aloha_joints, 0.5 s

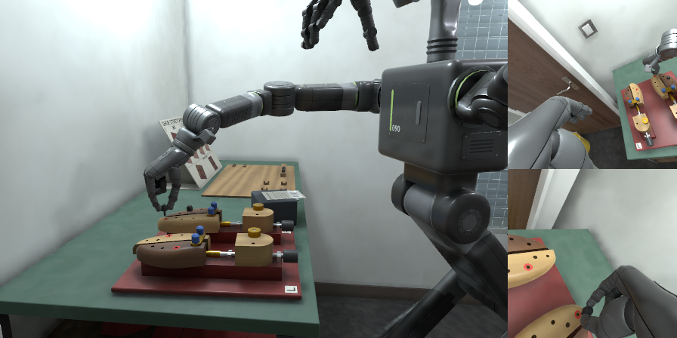R joints 92 7 -103 50 78 -47 34, 680 -13 103, 0 0 -100, 95 30 0, 3, tips 15 34 125, 16 60 126, 7 44 65, -10 42 58, -22 41 53. L joints 135 55 -81 117 98 -104 67, 358 225 445, 0 0 -100, -100 -10 0, 96, tips 15 12 123, 21 -106 124, 4 -106 125, -13 -107 122, -28 -104 102. Torso joints 298. Base. Camera 589 769 361, -15 -96 -22, -99 16 0
[2.365, 0.968, -1.410, 2.037, 1.719, -1.819, 1.166, 1.00, 0.015, 0.012, 0.123, 0.021, -0.106, 0.124, 0.004, -0.106, 0.125, -0.013, -0.107, 0.122, -0.028, -0.104, 0.102, 1.601, 0.123, -1.802, 0.867, 1.367, -0.821, 0.593, 0.03, 0.015, 0.034, 0.125, 0.016, 0.060, 0.126, 0.007, 0.044, 0.065, -0.010, 0.042, 0.058, -0.022, 0.041, 0.053, 0.298, 0.000, 0.000, 0.000]

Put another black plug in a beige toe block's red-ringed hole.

[2.365, 0.969, -1.410, 2.037, 1.718, -1.819, 1.165, 1.00, 0.015, 0.012, 0.123, 0.021, -0.106, 0.124, 0.004, -0.106, 0.125, -0.013, -0.107, 0.122, -0.028, -0.104, 0.102, 1.599, 0.143, -1.810, 0.912, 1.336, -0.797, 0.642, 0.00, 0.016, 0.043, 0.123, 0.017, 0.052, 0.124, 0.007, 0.044, 0.065, -0.011, 0.042, 0.058, -0.021, 0.041, 0.053, 0.298, 0.000, 0.000, 0.000]
